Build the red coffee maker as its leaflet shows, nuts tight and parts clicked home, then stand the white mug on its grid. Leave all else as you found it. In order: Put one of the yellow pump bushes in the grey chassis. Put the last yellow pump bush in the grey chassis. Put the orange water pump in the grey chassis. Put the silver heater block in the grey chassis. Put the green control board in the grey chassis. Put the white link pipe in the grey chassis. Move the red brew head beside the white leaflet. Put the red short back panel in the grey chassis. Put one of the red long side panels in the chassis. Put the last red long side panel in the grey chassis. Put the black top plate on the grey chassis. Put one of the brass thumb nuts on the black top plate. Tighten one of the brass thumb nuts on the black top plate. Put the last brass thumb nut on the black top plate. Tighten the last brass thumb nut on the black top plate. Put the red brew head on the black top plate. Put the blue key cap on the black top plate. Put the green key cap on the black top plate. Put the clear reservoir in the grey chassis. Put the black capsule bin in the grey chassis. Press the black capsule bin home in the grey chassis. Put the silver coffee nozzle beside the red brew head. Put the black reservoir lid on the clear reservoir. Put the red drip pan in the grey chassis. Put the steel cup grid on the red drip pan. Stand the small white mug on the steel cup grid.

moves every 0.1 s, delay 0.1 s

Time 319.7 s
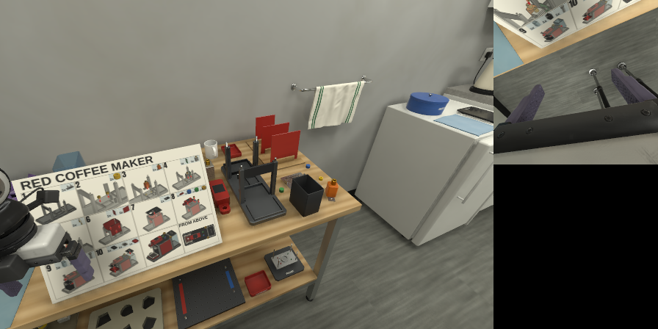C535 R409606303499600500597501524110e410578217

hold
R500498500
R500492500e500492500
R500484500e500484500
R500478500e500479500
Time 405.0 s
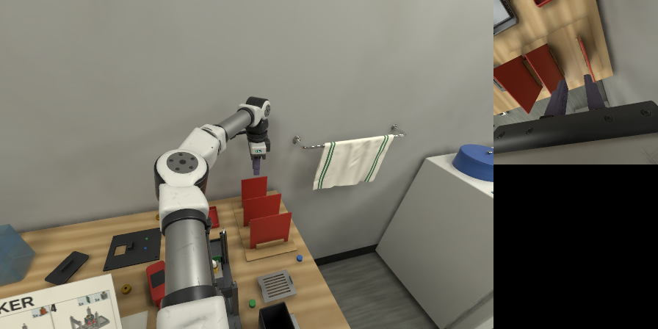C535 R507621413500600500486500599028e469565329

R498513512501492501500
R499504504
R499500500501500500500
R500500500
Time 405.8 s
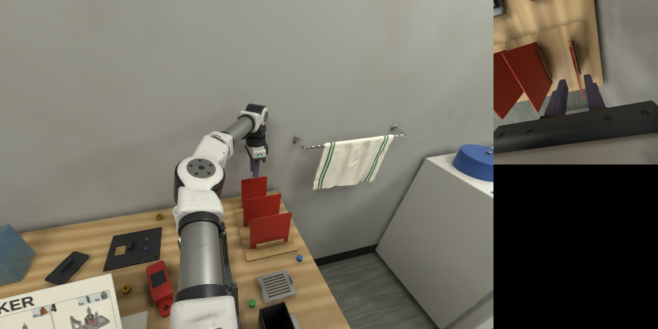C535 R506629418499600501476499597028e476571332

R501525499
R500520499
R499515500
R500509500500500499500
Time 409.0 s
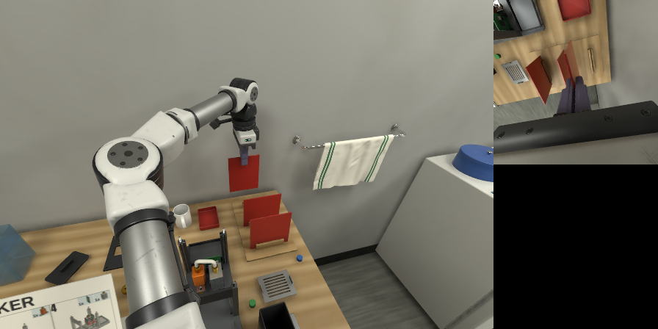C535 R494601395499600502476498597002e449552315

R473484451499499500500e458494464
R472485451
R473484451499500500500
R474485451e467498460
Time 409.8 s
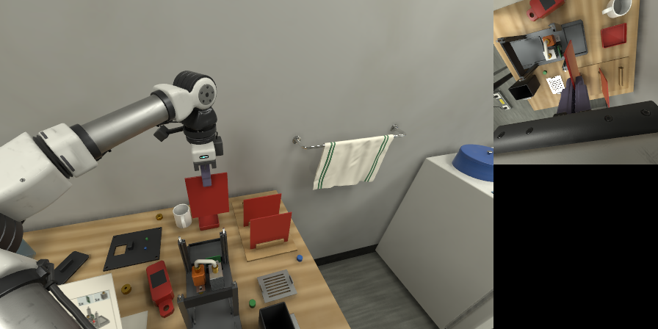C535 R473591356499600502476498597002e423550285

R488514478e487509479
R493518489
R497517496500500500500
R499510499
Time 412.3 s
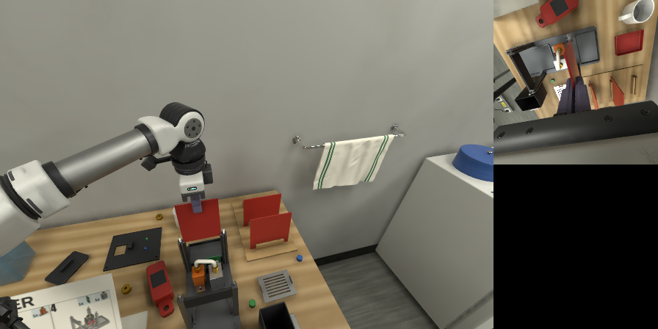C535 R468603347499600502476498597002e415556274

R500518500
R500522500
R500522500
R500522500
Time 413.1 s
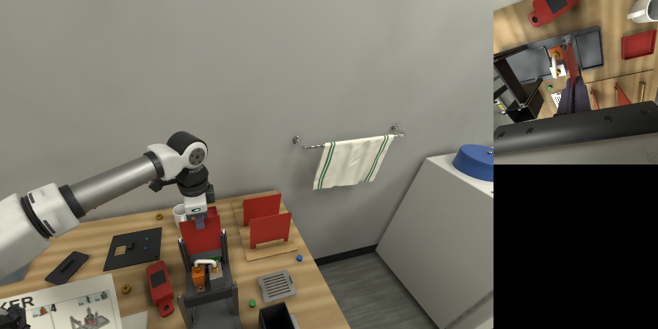C535 R468619347499600502476498597002e413563275

R500522500
R500522500
R500522500
R500522500
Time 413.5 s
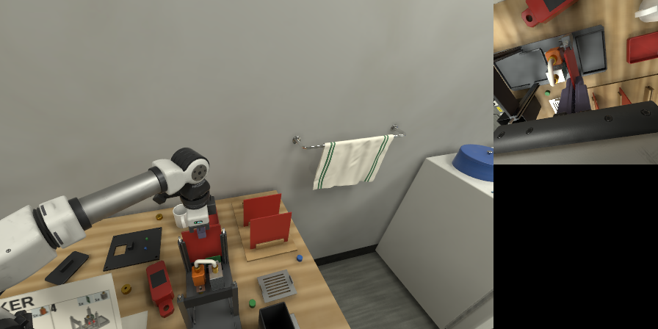C535 R468629347499600502476498597002e412568276

R500520500
R500514500
R500508500
hold
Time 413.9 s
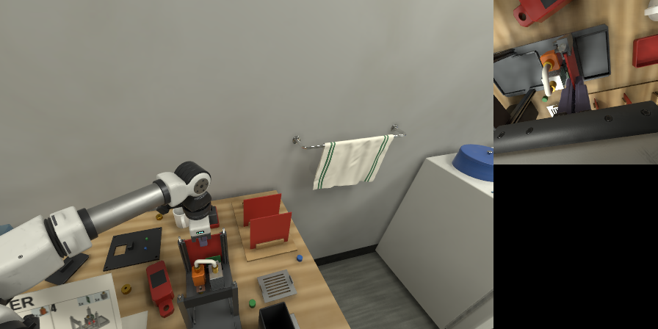C535 R468637348499600502476498597002e412572276

hold
R500503500500500501526
hold
hold
hold
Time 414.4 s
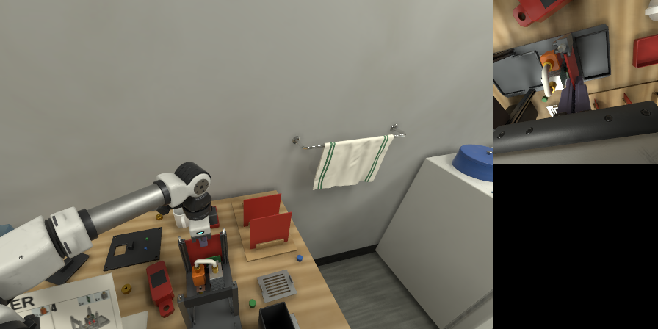C535 R468637348499600502476498597002e412572277

hold
hold
hold
hold
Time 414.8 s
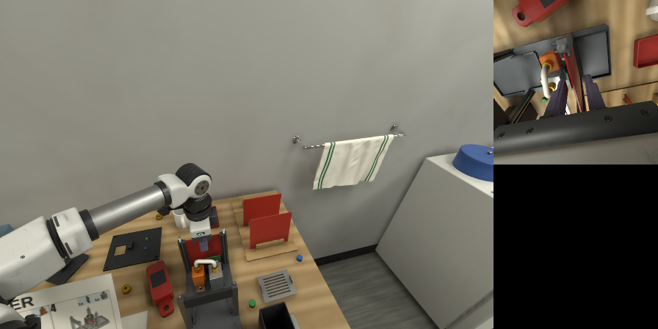C535 R468638348498600502476498597028e412572277

R500491500
R500476500
R503462502
R508455504
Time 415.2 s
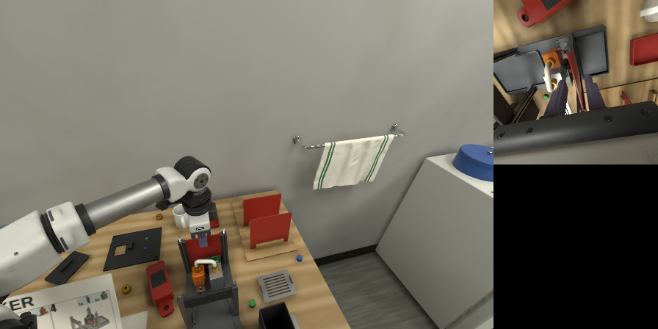C535 R469629348498600502476498597028e413567276

R521462509
R538478517
R550492522499500499500
R553500523
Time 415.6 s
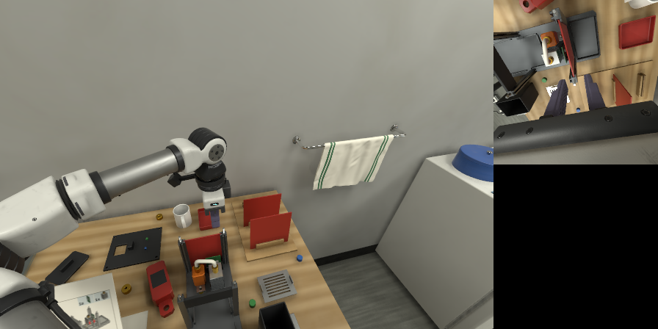C535 R483617354499600502476498597028e420561289

R553502523
R553503523
R550505522
R545508520
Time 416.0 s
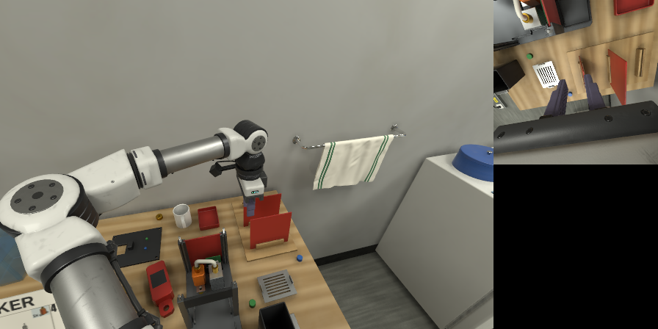C535 R506619364499600501475499597028e435561308

R536512516
R525517511
R514515506
R506508502
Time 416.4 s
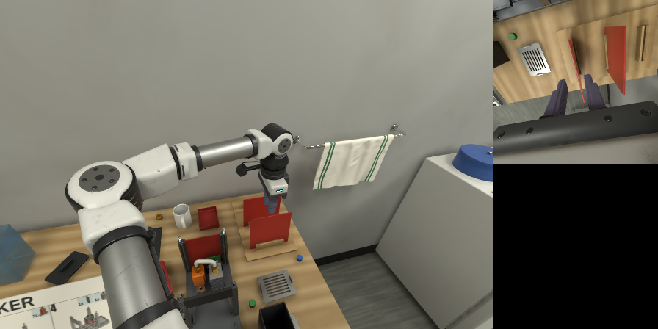C535 R517624369499600501476499597028e444563315

hold
hold
hold
R501512500499501499500
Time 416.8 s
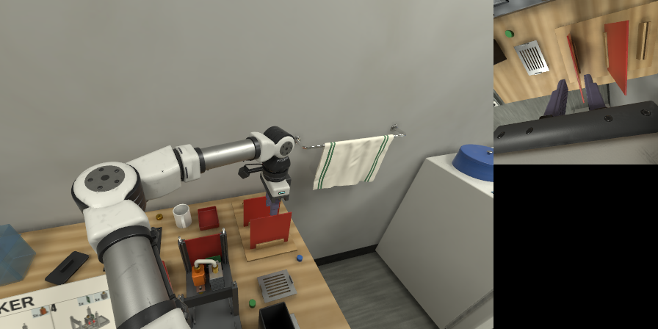C535 R518625369499600501475499597028e445564316

R503524499
R503527499
R501524499
R500519499
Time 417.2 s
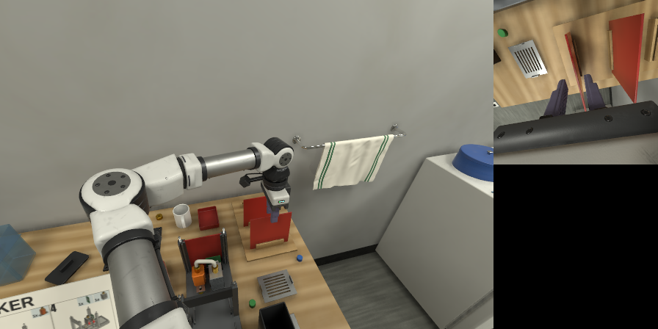C535 R519635369500600500476500597028e445568317

R500515499
R500509500
hold
hold
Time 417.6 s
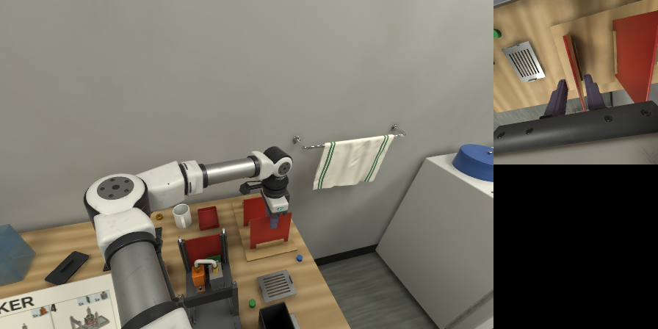C535 R519640369500600500476500597028e445571318

hold
R500500500500500500472
hold
hold
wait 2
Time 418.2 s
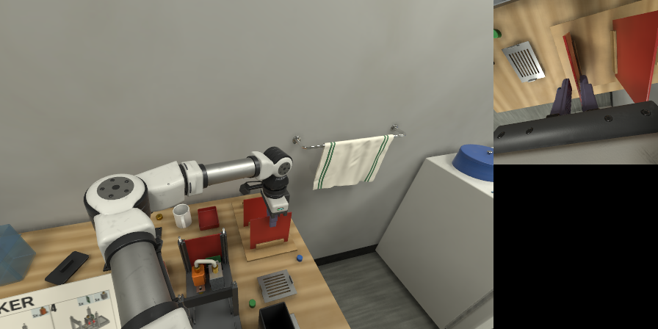C535 R519640369500600500476500597008e444571318

hold
R500495500
R500488500
R500481500
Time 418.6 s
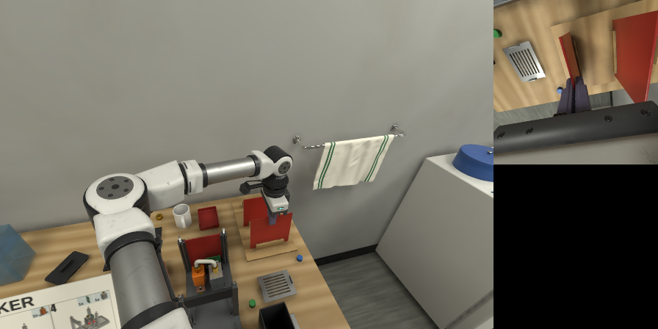C535 R519638369500600500476500597002e444570318

R500475500
R500479500
R500489500
hold
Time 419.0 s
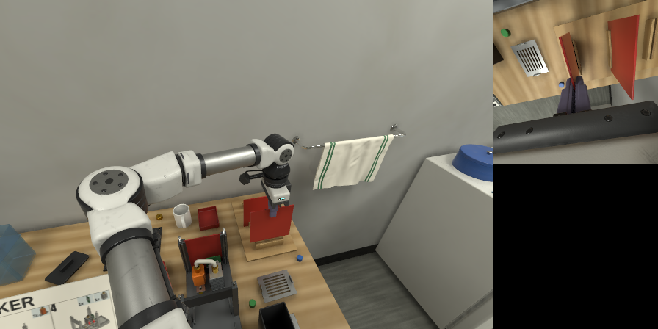C535 R519630369500600501476500597002e445566317

hold
hold
R500483500
R500465500500501500500
R498451500500510500500
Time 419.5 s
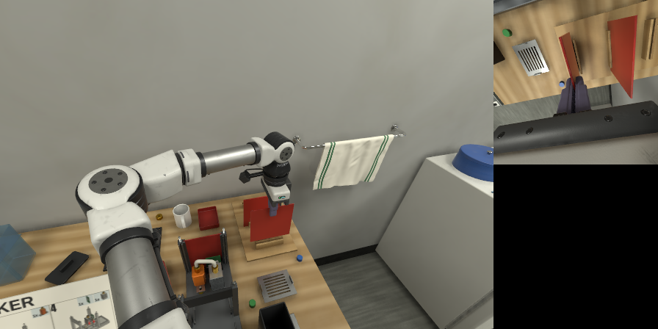C535 R519625369500600501477500597002e445562316

R496446498500519500500
R488445491500525500500
R478450484500528500500
R467461477500529500500
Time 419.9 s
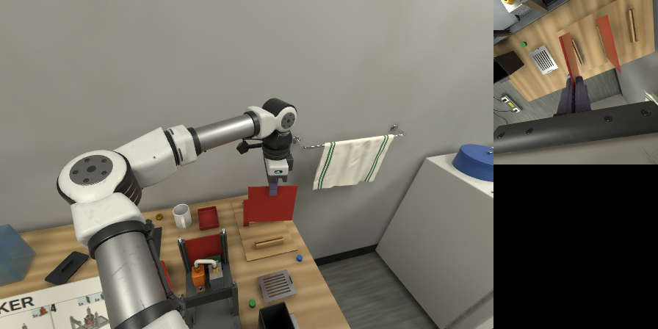C535 R516605367500600501501499600002e444556313

R459472472500528500500
R454483468499528501500e464509467
R452491465499529501500e464506460
R451495465499529500500e465501453
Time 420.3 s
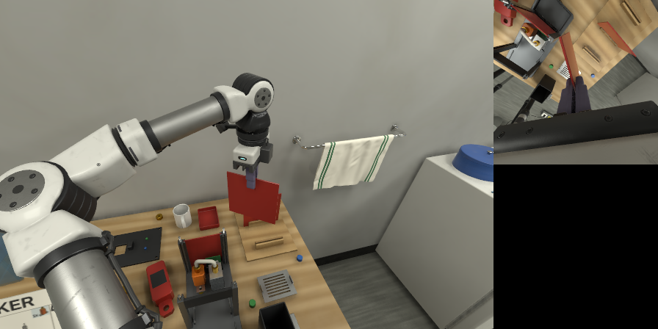C535 R500591356500600501542499591002e431555301

R451494465499528500500e468497448
R451495465499528501500e472500447
R451497465500528501500e477498443
R454501467500527500500e482497441
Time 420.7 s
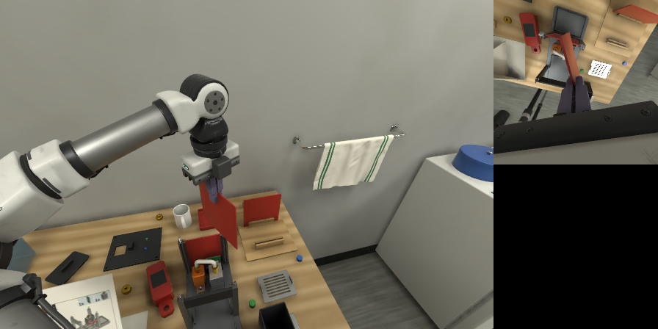C535 R479589341500600501576500565002e417555279

R459506471499524500500e486501448
R469513477499520500500e490507461
R479518485499516500500e494504470
R488520492500510500500e497503481
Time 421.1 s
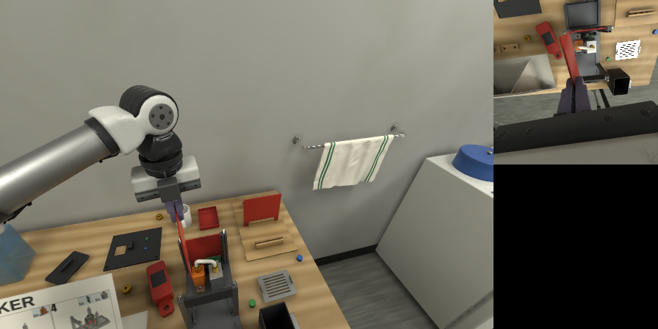C535 R462591328500600500594500533002e411556257

R495518496
R499511499500501500500
hold
hold
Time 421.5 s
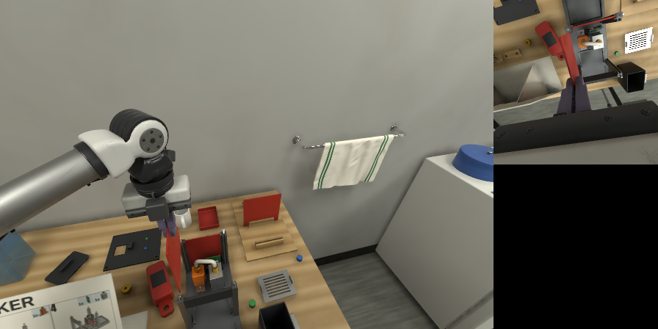C535 R458599326500600500597500524002e410558252

hold
R499501499
R499503499
R499505500
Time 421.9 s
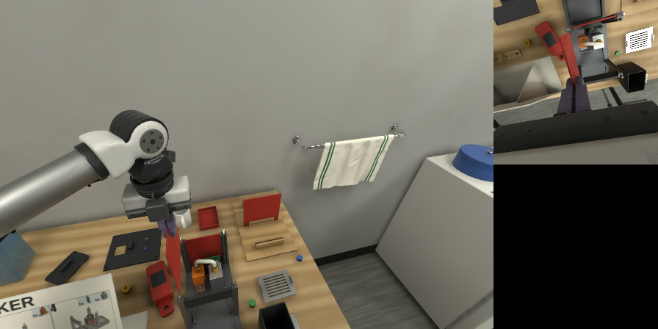C535 R458599325500600500597500524002e409558252

R499506500
R500507500
R500507500
R500505500
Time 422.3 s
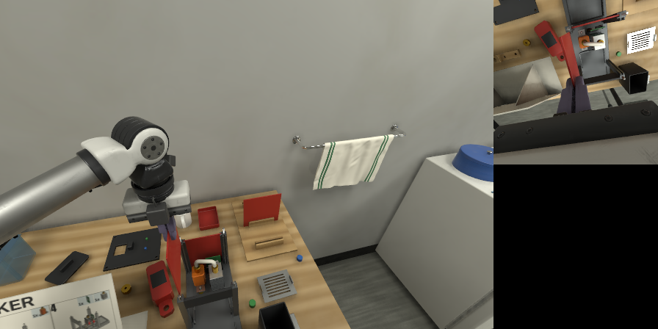C535 R458602325500600500597500524002e409560251

hold
hold
hold
R500509500
R500518500
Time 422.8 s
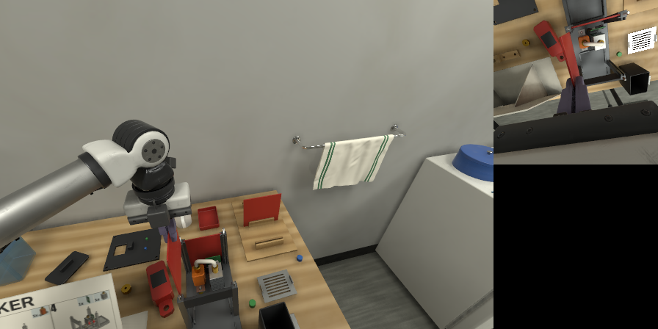C535 R458603325500600500597500524002e409560251

R500522499
R500522499
R501522500
R501522500
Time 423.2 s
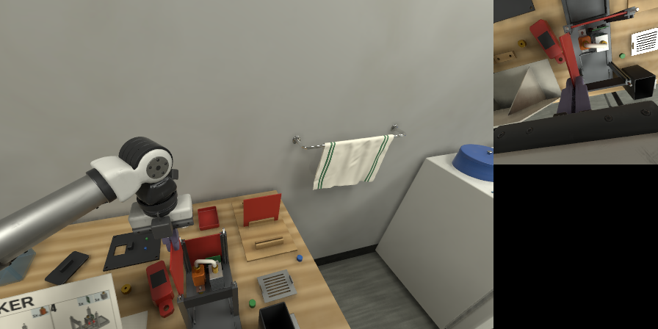C535 R458611325500600500597500524002e408565251

R500522500
R500522499
R500522499
R500522500
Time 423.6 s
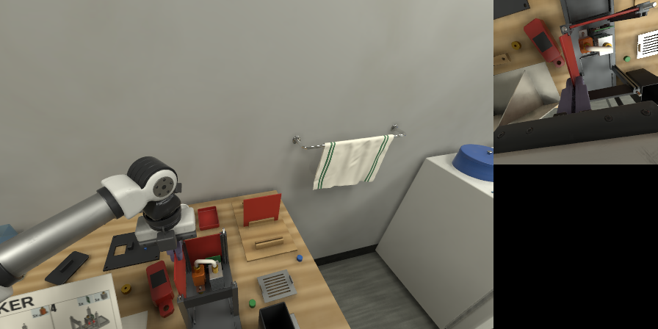C535 R458621325500600500597500524002e407570251

R500522500
R501522500
R500522499
R500520499
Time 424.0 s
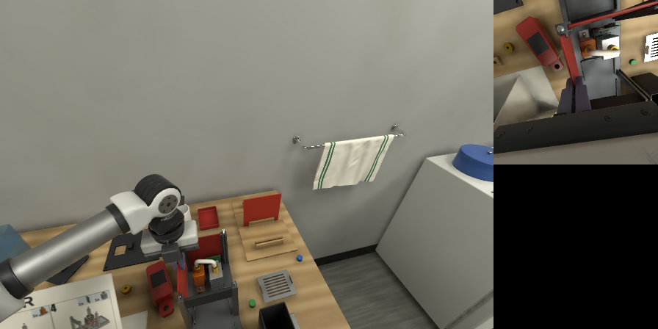C535 R458631325500600500597500524002e406574251

R500514500
R500508500
hold
hold
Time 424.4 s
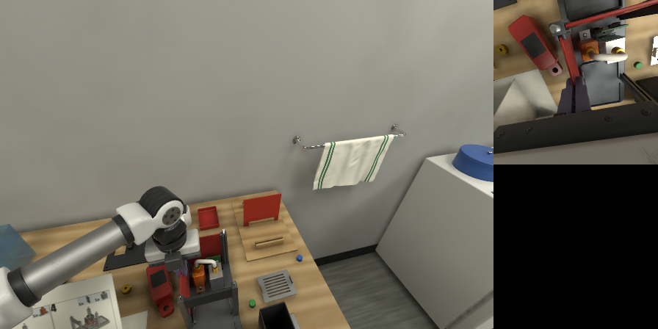C535 R458637325500600500597500524002e406577252

R500502500500500500526
hold
hold
hold
hold
